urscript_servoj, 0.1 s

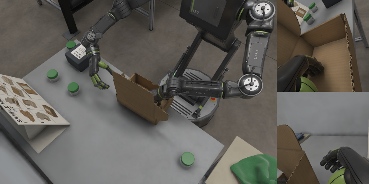R joints 54 37 -43 66 108 -54 3, 612 -148 947, -16 81 -57, 96 25 8, 52, tips 15 13 124, 21 81 125, 4 81 125, -13 80 121, -27 82 110. L joints 66 28 -84 86 65 -46 5, 521 15 796, 1 0 -100, -57 82 -1, 75, tips 15 0 124, 21 -92 125, 4 -89 124, -13 -91 122, -27 -92 108. Torso joints 393. Base. Camera 959 356 1801, -38 -36 -85, -66 75 -2
servoj([0.9452, 0.6485, -0.7533, 1.1599, 1.8920, -0.9491, 0.0597]) # right
rq_move(116) # right
set_thumb([0.015, 0.013, 0.124]) # right
set_index([0.021, 0.081, 0.125]) # right
set_middle([0.004, 0.081, 0.125]) # right
set_ring([-0.013, 0.080, 0.121]) # right
set_little([-0.027, 0.082, 0.110]) # right
servoj([1.1435, 0.4837, -1.4637, 1.5068, 1.1418, -0.7993, 0.0863]) # left
rq_move(56) # left
set_thumb([0.015, 0.000, 0.124]) # left
set_index([0.021, -0.092, 0.125]) # left
set_middle([0.004, -0.089, 0.124]) # left
set_ring([-0.013, -0.091, 0.122]) # left
set_little([-0.027, -0.092, 0.108]) # left
set_torso([0.393])
set_base([0.000, 0.000, 0.0000])

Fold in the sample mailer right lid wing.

servoj([1.0361, 0.6539, -0.7908, 1.1536, 1.8406, -0.9963, 0.1702]) # right
rq_move(131) # right
set_thumb([0.015, 0.021, 0.124]) # right
set_index([0.021, 0.079, 0.125]) # right
set_middle([0.004, 0.080, 0.125]) # right
set_ring([-0.013, 0.078, 0.121]) # right
set_little([-0.027, 0.079, 0.110]) # right
servoj([1.1215, 0.4848, -1.4724, 1.4943, 1.1403, -0.7770, 0.0713]) # left
rq_move(65) # left
set_thumb([0.015, -0.004, 0.124]) # left
set_index([0.021, -0.091, 0.125]) # left
set_middle([0.004, -0.090, 0.125]) # left
set_base([0.000, 0.000, 0.0001])
